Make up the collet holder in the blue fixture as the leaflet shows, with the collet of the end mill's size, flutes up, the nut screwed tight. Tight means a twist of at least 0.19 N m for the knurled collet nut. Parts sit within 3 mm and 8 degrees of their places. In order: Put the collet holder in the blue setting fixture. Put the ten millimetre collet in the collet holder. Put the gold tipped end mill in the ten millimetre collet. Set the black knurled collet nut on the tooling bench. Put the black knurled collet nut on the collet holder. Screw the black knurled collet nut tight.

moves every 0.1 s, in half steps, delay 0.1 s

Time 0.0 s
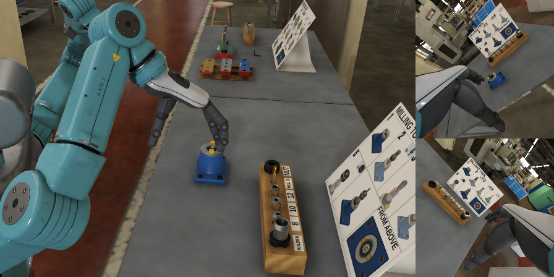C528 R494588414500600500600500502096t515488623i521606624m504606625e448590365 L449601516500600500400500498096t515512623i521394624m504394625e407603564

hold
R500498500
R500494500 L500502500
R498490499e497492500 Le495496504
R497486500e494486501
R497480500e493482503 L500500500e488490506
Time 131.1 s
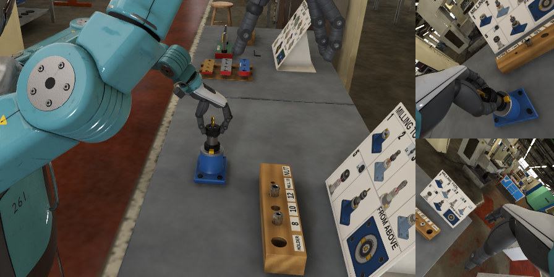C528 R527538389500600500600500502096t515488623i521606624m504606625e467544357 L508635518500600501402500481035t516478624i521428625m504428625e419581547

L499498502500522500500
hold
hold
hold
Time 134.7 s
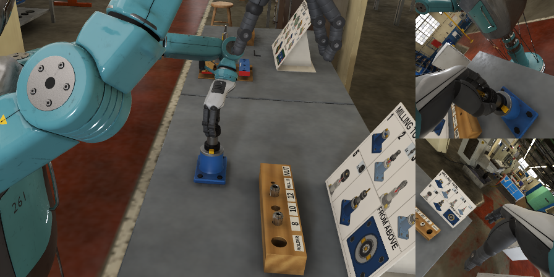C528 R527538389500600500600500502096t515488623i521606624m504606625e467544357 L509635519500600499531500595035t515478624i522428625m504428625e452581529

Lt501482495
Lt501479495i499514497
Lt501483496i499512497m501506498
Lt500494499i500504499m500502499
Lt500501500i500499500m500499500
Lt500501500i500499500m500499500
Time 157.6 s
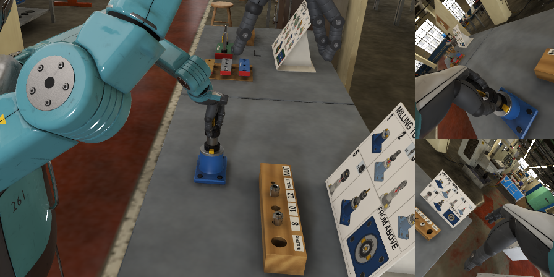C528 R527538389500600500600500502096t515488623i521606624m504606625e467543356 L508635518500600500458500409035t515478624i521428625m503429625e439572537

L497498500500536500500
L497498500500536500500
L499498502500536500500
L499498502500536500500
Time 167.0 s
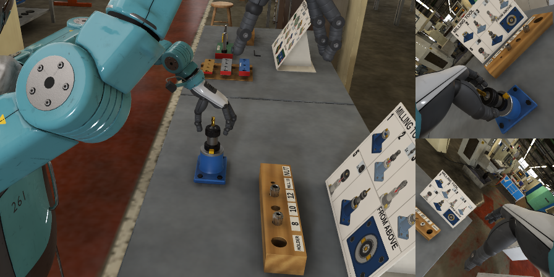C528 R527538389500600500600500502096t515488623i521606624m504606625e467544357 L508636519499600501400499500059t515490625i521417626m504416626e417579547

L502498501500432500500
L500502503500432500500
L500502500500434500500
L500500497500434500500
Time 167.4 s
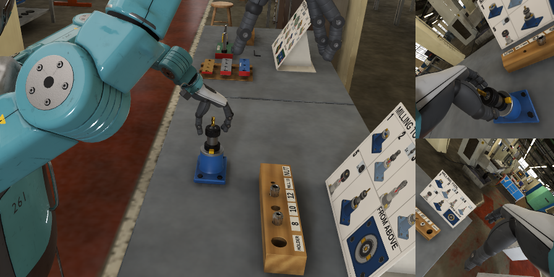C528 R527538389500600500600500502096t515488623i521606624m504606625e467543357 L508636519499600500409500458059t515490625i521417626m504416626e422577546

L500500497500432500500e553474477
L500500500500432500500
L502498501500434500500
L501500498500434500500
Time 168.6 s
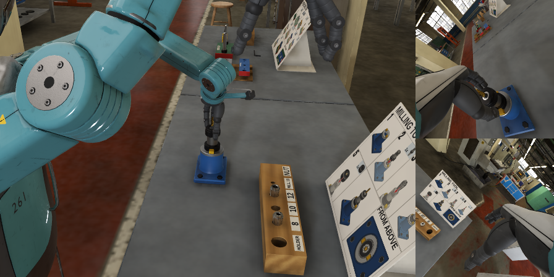C528 R527538389500600500600500502096t515488623i521606624m504606625e467544357 L508636518500600499519500402059t515490625i521417626m504416626e451571528

hold
Lt500498500i500501500m500501500
Lt500496500m500502500
Lt500499500i500501500m500503500
Lt500497500i500502500
Lt501490499i500507499m500504499
Lt500499500i500501500m500501500
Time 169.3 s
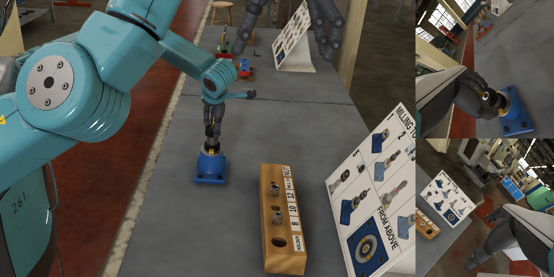C528 R527538389500600500600500502096t515488623i521606624m504606625e467544357 L509635518500600500519500402053t515487625i521419626m504419626e452571528

Lt500493499i500505499m500505499
Lt499500500i500502500m500502500
Lt500496500i500505500m500505500
Lt500497500i500504500m500504500
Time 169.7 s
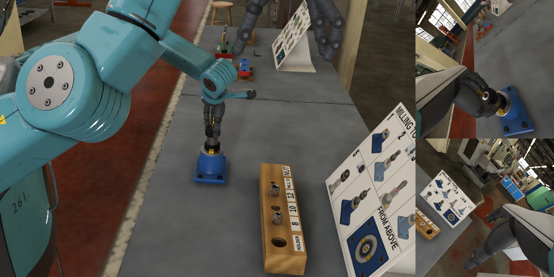C528 R527538389500600500600500502096t515488623i521606624m504606625e467544357 L509635518500600500519500402043t515481624i521424625m504423625e452571528

Lt500496500i500505500m500505500
L500500500t500497500i500499500m500502500
Lt500496500i500503500
Lt501486497i500510498m500504498
Lt502479495i499515497m501507498
Lt501483496i499512497m501506498
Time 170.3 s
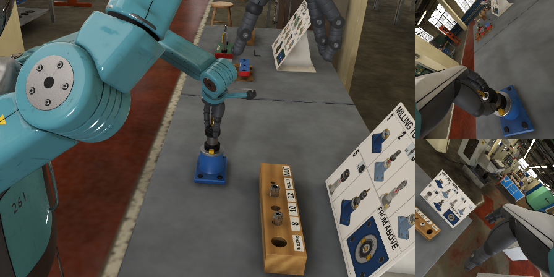C528 R527538389500600500600500502096t515488623i521606624m504606625e467544357 L509636518500600500519500402036t515477624i521427625m504427625e452571528

Lt501482495i499513497m501508498
hold
Lt501481495i499513497
Li499514497
Lt502480495m500508498
Lt502479495
L500500500500506500500i499515497
L498500499500514500500t502478494
L498500499500524500500
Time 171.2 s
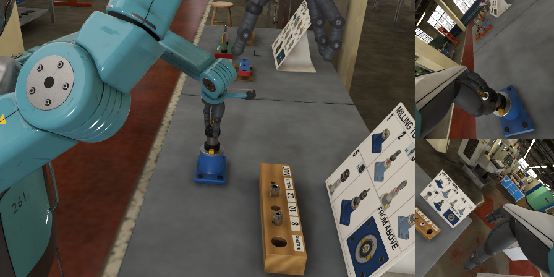C528 R527538389500600500600500502096t515488623i521606624m504606625e467544357 L509636518500600500515500401035t516477624i521427625m504428625e451571528

L498500499500532500500t501477494i500516496m501508498
L500498500500534500500
L500500500500534500500t500476493i499517496m501509498
L500500500500534500500
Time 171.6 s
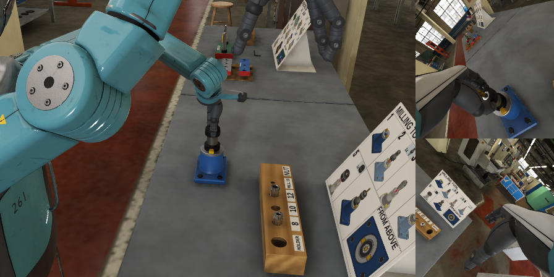C528 R527538389500600500600500502096t515488623i521606624m504606625e467544357 L508635518500600500494500400035t516477624i522427625m504428625e448571531

L498500499500534500500t501475493
L497500500500534500500
L499500502500534500500e473498517
L499500502500534500500
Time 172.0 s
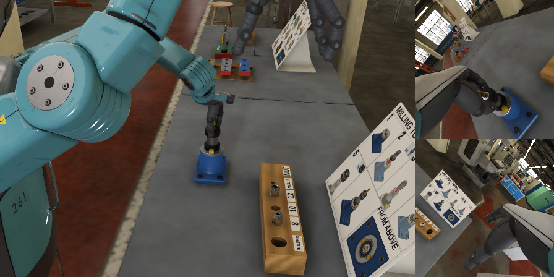C528 R527538389500600500600500502096t515488623i521606624m504606625e467544357 L508636518500600500469500405035t516477624i521427625m504428625e443571535

L500500500500534500500
L499500502500534500500
L499500502500534500500
L499500502500534500500
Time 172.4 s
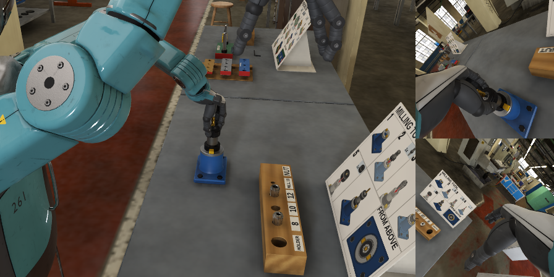C528 R527538389500600500600500502096t515488623i521606624m504606625e467544357 L508636518500600501446500416035t517477624i521427625m504428625e437572539

L499500502500534500500
L499500502500534500500
L499500502500532500500t499475492
L500500500500526500500
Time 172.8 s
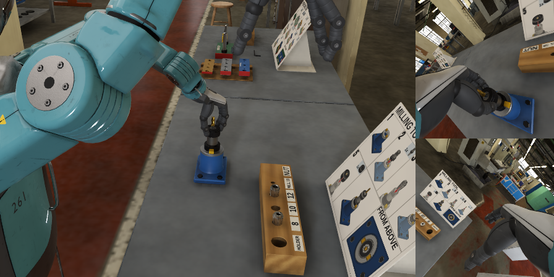C528 R527538389500600500600500502096t515488623i521606624m504606625e467544357 L508636518500600501425500434035t517477624i521427625m504428625e430575543

L500500500500520500500
hold
L499498502497504500500
hold
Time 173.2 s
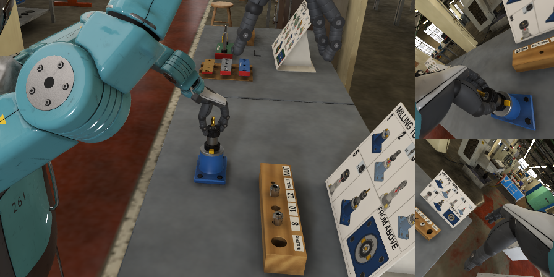C528 R527538389500600500600500502096t515488623i521606624m504606625e467544357 L508636518500600500419500441035t516477624i521427625m504428625e427576544

L499500502500500500500
hold
hold
L500500500500508500500
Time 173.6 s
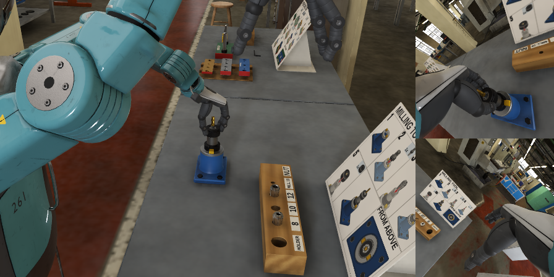C528 R527538389500600500600500502096t515488623i521606624m504606625e467543357 L508636518500600501419500441035t516477624i521427625m504428625e427576544

L500498500500516500500
L499498502500526500500
L499498502500532500500
L499498502500536500500
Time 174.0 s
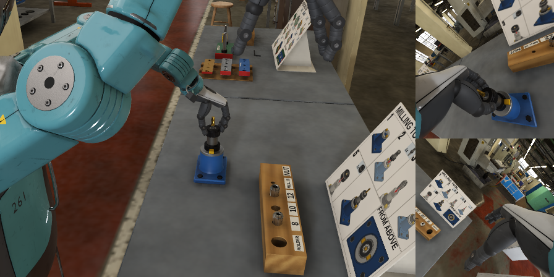C528 R527538389500600500600500502096t515488623i521606624m504606625e467544357 L508636518500600501412500453035t516477624i521427625m504428625e425577545

L499500502500538500500
L499500502500538500500
L499498502500538500500
L499498502499538502500
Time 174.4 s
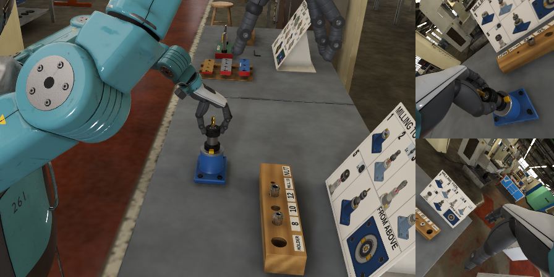C528 R527538389500600500600500502096t515488623i521606624m504606625e467544357 L508636519500600501402500478035t516477624i521427625m504428626e420579546

L500500500499536502500
L500500500500536500500
L500500500500538500500
Re498500499 L500500503500538500500e497494500
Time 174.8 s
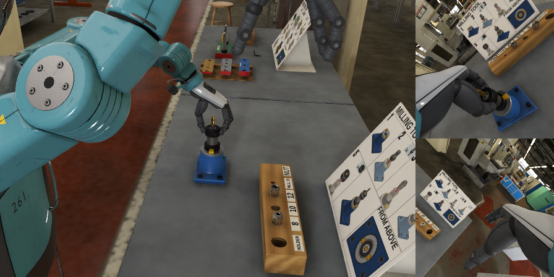C528 R527538389500600500600500502096t515488623i521606624m504606625e467544357 L508636518500600501400500505035t515477624i521427625m504428626e417580547

L500498503500538500500
L500498503500536500500
L499500502499536502500
L499500502499538502500
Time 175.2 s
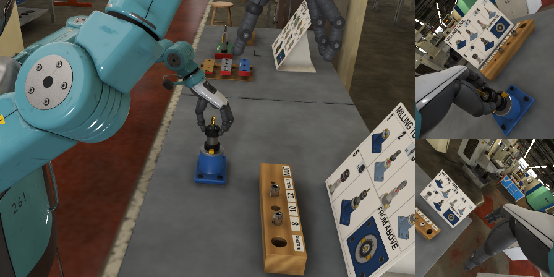C528 R527538389500600500600500502096t515488623i521606624m504606625e467543357 L508636519500600501406500534035t515477624i521427625m504428626e417579547

L499500502500536500500
L500500503500530500500
L500500503500522500500
hold
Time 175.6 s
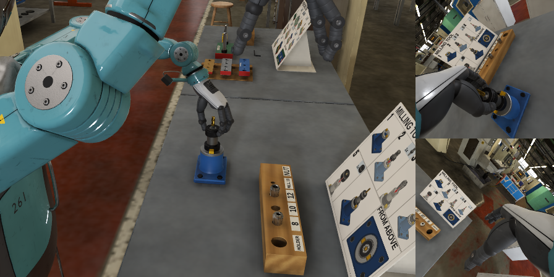C528 R527538389500600500600500502096t515488623i521606624m504606625e467543357 L508636519500600500416500554035t515477624i521427625m504428626e419579547

L500500500502504501500
hold
hold
L500500500500506500500
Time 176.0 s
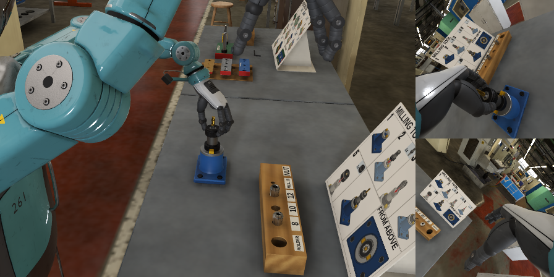C528 R527538389500600500600500502096t515488623i521606624m504606625e467543357 L508636519500600501417500556035t515477624i521427625m504428626e420579547

L502500501500516500500
L502498501500526500500
L502498501500532500500
L502498501500534500500
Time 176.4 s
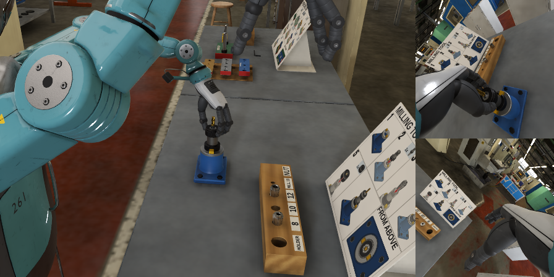C528 R527538389500600500600500502096t515488623i521606624m504606625e467543357 L508636519501600501425500566035t515477624i521427625m504428626e421579546

L500498500500536500500
L500498500500536500500
L500498500500536500500
L502498501502536501500e532490486
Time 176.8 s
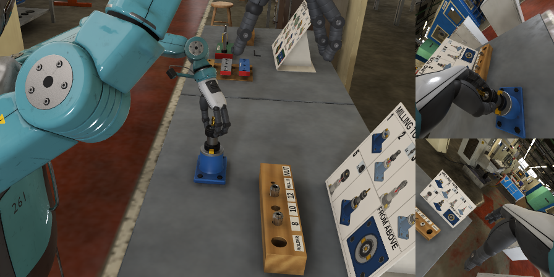C528 R527538389500600500600500502096t515488623i521606624m504606625e467543357 L508636519501600500448500585035t515477624i521427625m504428626e428579544

L502498501502536501500
L502498501500536500500
L500498500500536500500
L502498501502534501500
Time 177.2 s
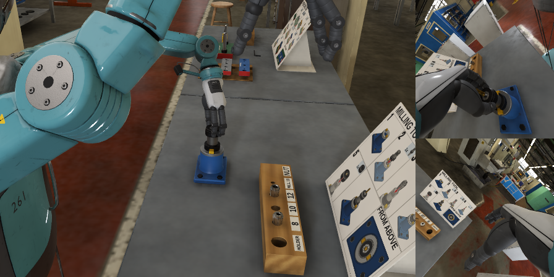C528 R527538389500600500600500502096t515488623i521606624m504606625e467543356 L508636519501600500472500596035t515477624i521427625m504427626e435578541

L502498501502534501500
L500498500500536500500
L500500500500536500500
L500498500502536501500
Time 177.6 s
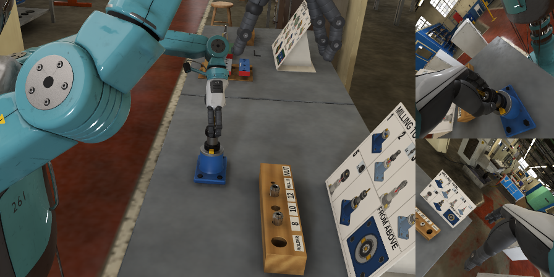C528 R527538389500600500600500502096t515488623i521606624m504606625e467543356 L509636519501600500494500600035t515477624i521427625m504428626e440578538

L502498501502536501500e535492471
L502498501502534501500
L502498501500534500500t500476493m501510496
L500498500500528500500
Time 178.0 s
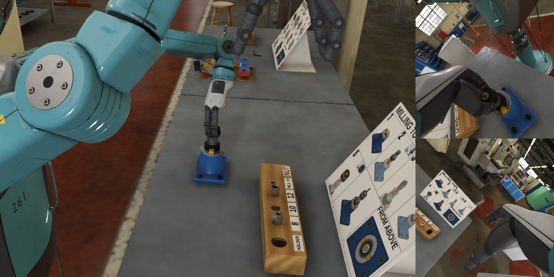C528 R527538389500600500600500502096t515488623i521606624m504606625e467543357 L509636519500600500520500598035t515477624i521427625m504427626e448578532

L500498500503520500500
L501498498503510500500
L500498500500504500500
hold
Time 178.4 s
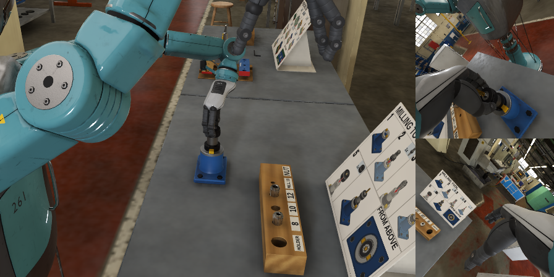C528 R527538389500600500600500502096t515488623i521606624m504606625e467543357 L509636519501600500532500595035t515477624i521427625m504428625e452579529

hold
Lt500482496i499513497m500507498
Lt500494499i500504499m500503499
Lt500501500i500499500m500499500
Lt500501500
Lt500501500i500498500m500498500
Lt500502500i500498500m500498500
Lt500506500i500495500m500494500
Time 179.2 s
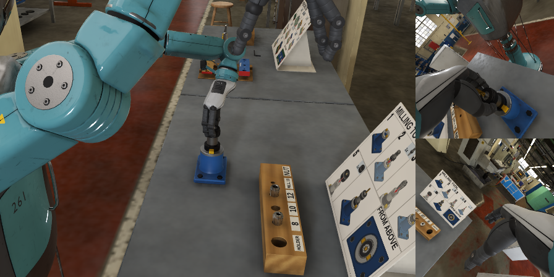C528 R527538389500600500600500502096t515488623i521606624m504606625e467543357 L509635519501600500532500595040t516480624i522425626m504425625e452579529

Lt500510500i500491500m500490500
Li500493500m500493500
hold
hold
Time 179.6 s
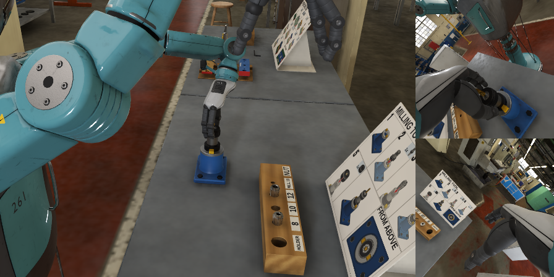C528 R527538389500600500600500502096t515488623i521606624m504606625e467543357 L509635519501600500532500595057t515489624i522416626m504416625e452579529

hold
L501500498500498500500
L501502498500486500500
L500502497500472500500
L500500497500454500500
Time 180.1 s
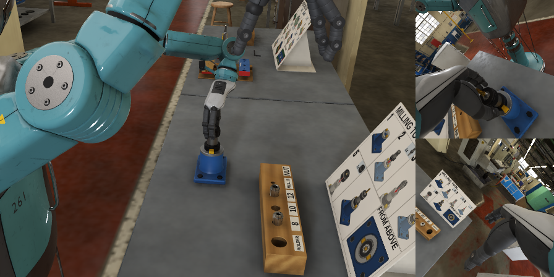C528 R527538389500600500600500502096t515488623i521606624m504606625e467543357 L509636518500600500526500597058t515490624i522416626m504416625e451579529

L501500498500442500500
L500500500500434500500
L500500500500434500500e433492538
L499498502498434499500
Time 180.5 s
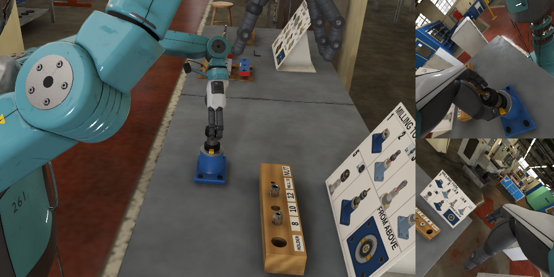C528 R527538389500600500600500502096t515488623i521606624m504606625e467543357 L509636518500600501477499597058t515490624i522416626m504416625e437578539

L499500502498434499500
L498500499498434499500
L498500499500434500500
L500500500500434500500
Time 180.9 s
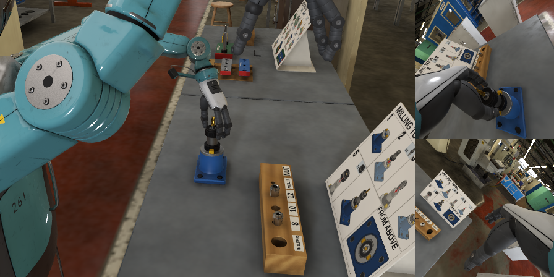C528 R527538389500600500600500502096t515488623i521606624m504606625e467543357 L509636519500600501434499575058t515490624i522416626m504416625e425578545

L500500500500432500500
L500500500498432499500
L500498500498434499500
L500500500500434500500
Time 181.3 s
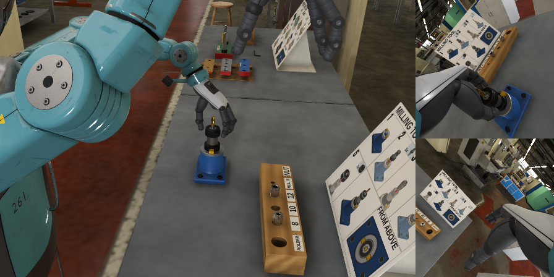C528 R527538389500600500600500502096t515488623i521606624m504606625e467543357 L509636519500600501409500541058t515490624i522416626m504416625e419580547

L500500500500432500500
L500500500500432500500
L500498500500432500500
L500500500500434500500
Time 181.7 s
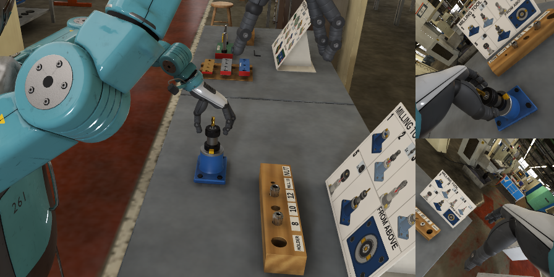C528 R527538389500600500600500502096t515488623i521606624m504606625e467543357 L508636519499600500401499488058t515490624i522416626m504416625e418580547

L500500500501434498500e536484491
L503500500501432498500
L503498500500432500500
L500500500500434500500e553478477
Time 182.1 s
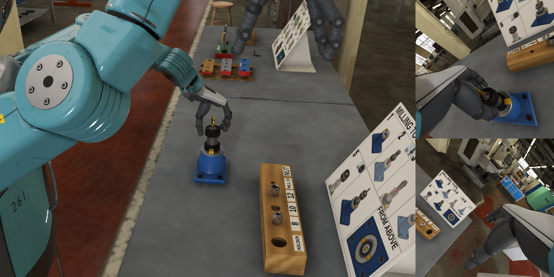C528 R527538389500600500600500502096t515488623i521606624m504606625e467543356 L508636519500600500418500442058t515490624i522416626m504416625e427576544

L500500500500434500500
L500500500500434500500
Re499500502 L500502500500434500500e558484467
L501500498500434500500
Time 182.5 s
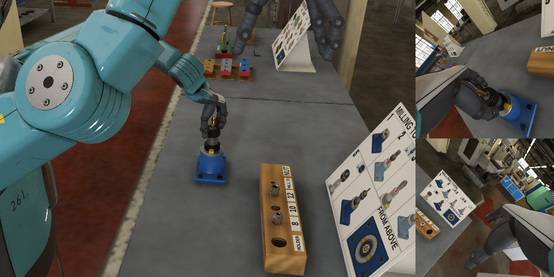C528 R527538389500600500600500502096t515488623i521606624m504606625e467543356 L508636519500600500449500414058t515490624i522416626m504416625e435573540

L500498500500432500500
L500500500500434500500e550490464
L500502500500436500500
L501500498502448501500
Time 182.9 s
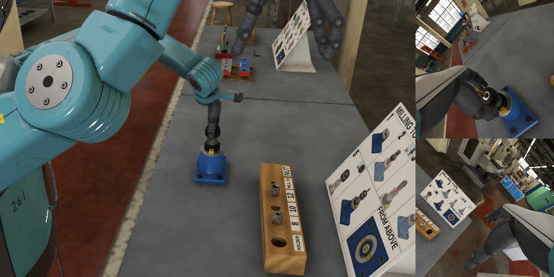C528 R527538389500600500600500502096t515488623i521606624m504606625e467543356 L508636519500600500496500400058t515490624i522416626m504416625e446571533

L502500497502462501500
L501500498500480500500
L500500500
hold
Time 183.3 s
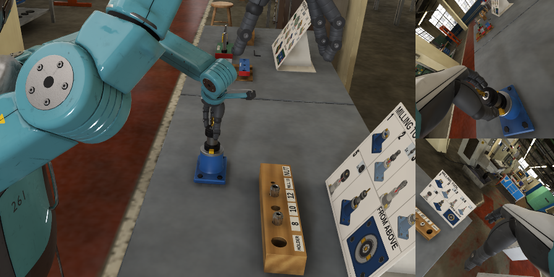C528 R527538389500600500600500502096t515488623i521606624m504606625e467543356 L508636518500600500520500402058t515490624i522416626m504416625e452571528

Lt500499500
Li500501500m500501500
Lt500497500i500503500m500503500
Lt500496500i499502500m500501500
Lt500490499i499505499m500503499
Lt500499500i500501500m500501500
Lt500494500i500505500m500504500
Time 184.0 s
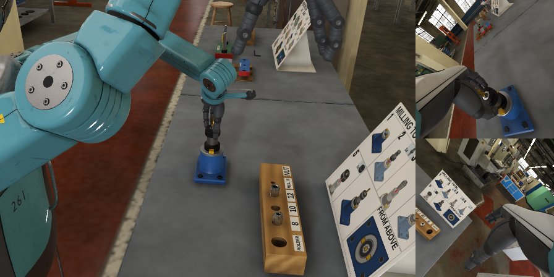C528 R527538389500600500600500502096t515488623i521606624m504606625e467543356 L508636518500600500519500402051t516485624i521419625m504419625e452571528

Lt499500500i500502500m500502500
Lt500497500i500505500m500505500
Lt500497500i500505500m500505500
hold
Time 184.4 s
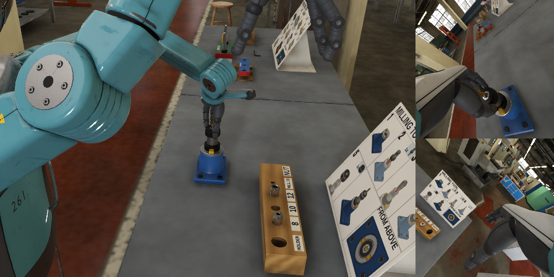C528 R527538389500600500600500502096t515488623i521606624m504606625e467543356 L508636518500600500519500402042t515481624i521424625m504423625e452571528

Lt500497500i500499500m500505500
Lt500502500i500499500m500505500
Lt500501500i500501500m501500500
Lt500490498i500508499m501502499
Lt501481496i500513497m500505498
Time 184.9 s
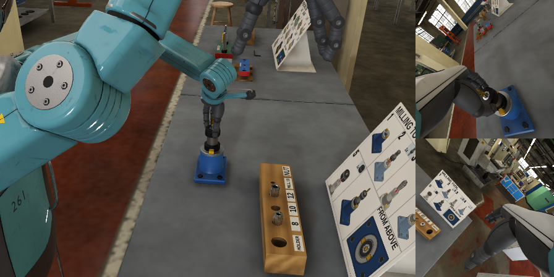C528 R527538389500600500600500502096t515488623i521606624m504606625e467543356 L508636518500600500519500402038t515479624i521426625m504427625e452571528

Lt501485497i500511498
Lt501484497i499512498m500506499
hold
Lt501483496i499513497m501506498
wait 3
L500500497
hold
hold
Lt502480495i499514497m500507498
Lt502478494i499516496m500508498
Lt502475493i499518496m500509498
L501500498500504500500t502478494i499516496m501508498e501492498
